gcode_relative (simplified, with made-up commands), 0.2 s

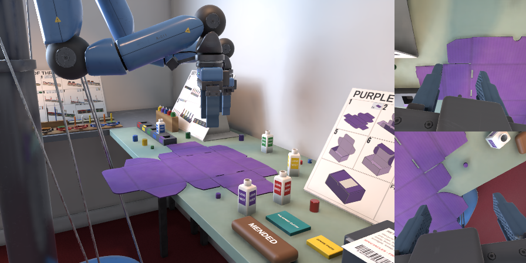R 418 -193 205, 0 0 -100, 0 -100 0, 94. L 529 214 147, 0 0 -100, 15 -99 0, 52. Base. Camera 305 -976 366, 10 97 -24, 99 -11 -1

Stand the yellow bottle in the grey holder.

M100 (base) 3.0 -2.7 -0.4
